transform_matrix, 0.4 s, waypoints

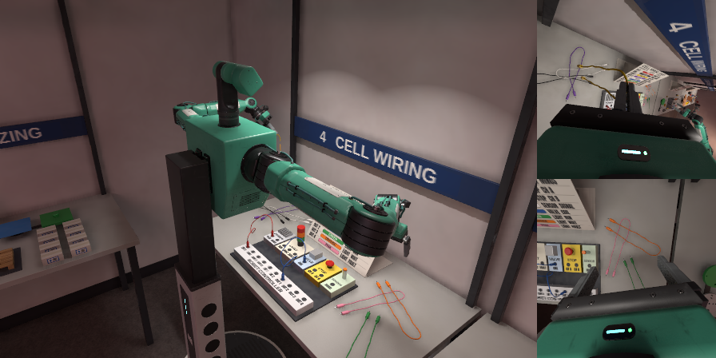R 435 -455 338, 34 8 -94, 22 -98 0, 110. L 581 485 489, 42 -58 -70, 3 -76 65, 3. Base. Camera -509 -1103 1089, 50 76 -42, 83 -55 -1
right matrix: 0.913 0.221 0.343 0.435 0.207 -0.975 0.077 -0.455 0.351 0.000 -0.936 0.338; gripper: 0.110
left matrix: 0.909 0.031 0.416 0.581 0.291 -0.763 -0.577 0.485 0.300 0.645 -0.703 0.489; gripper: 0.003
base: 0.000 0.000 0.000

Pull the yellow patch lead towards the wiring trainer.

right matrix: 0.913 0.221 0.343 0.434 0.207 -0.975 0.078 -0.455 0.351 -0.001 -0.936 0.338
left gripper: 0.000
